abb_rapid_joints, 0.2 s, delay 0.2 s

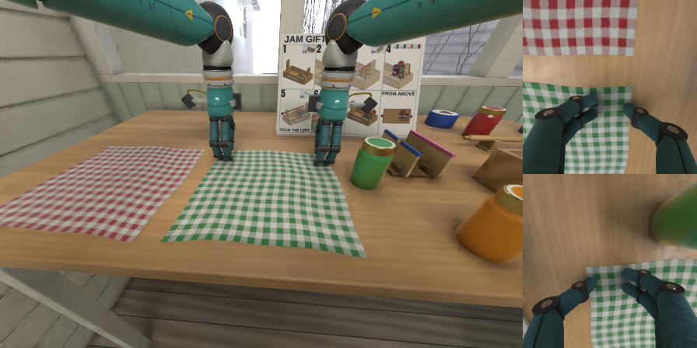R joints 86 28 -79 54 -92 79 42, 578 -101 17, 0 0 -100, -100 0 0, 35, tips 0 -27 145, 12 25 146, -12 25 146. L joints 86 32 -81 56 -90 78 41, 580 127 17, 0 0 -100, 100 0 0, 35, tips 0 27 145, 12 -25 146, -12 -25 146. Torso joints 486. Base. Head 5 35. Camera 194 8 219, 82 7 -57, 9 -100 0
T_ROB_R: MoveAbsJ [85.7,28.4,-78.8,53.7,-91.5,79.1,42.3], vmax, fine, tool0;
T_ROB_R: g_MoveTo 34.7;
T_ROB_R: Set_thumb [0.0,-26.7,145.4];
T_ROB_R: Set_index [11.5,25.1,146.1];
T_ROB_R: Set_middle [-11.5,25.1,146.2];
T_ROB_L: MoveAbsJ [85.7,32.0,-80.8,55.5,-89.5,77.6,40.6], vmax, fine, tool0;
T_ROB_L: g_MoveTo 34.7;
T_ROB_L: Set_thumb [0.0,26.7,145.3];
T_ROB_L: Set_index [11.5,-25.1,146.2];
T_ROB_L: Set_middle [-11.5,-25.1,146.3];
Set_torso [485.6];
Set_base [0.0,0.0,0.0];
Set_head [5.1,35.1];

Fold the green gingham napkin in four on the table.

T_ROB_R: MoveAbsJ [85.8,28.8,-78.9,54.6,-91.8,78.7,42.9], vmax, fine, tool0;
T_ROB_R: g_MoveTo 5.1;
T_ROB_R: Set_thumb [0.0,-8.6,139.7];
T_ROB_R: Set_index [11.5,12.4,142.7];
T_ROB_R: Set_middle [-11.5,11.9,142.8];
T_ROB_L: MoveAbsJ [85.8,32.3,-80.8,56.0,-89.6,77.5,40.8], vmax, fine, tool0;
T_ROB_L: g_MoveTo 5.8;
T_ROB_L: Set_thumb [0.0,9.2,139.7];
T_ROB_L: Set_index [11.5,-11.9,142.8];
T_ROB_L: Set_middle [-11.5,-11.9,143.0];
Set_torso [484.7];
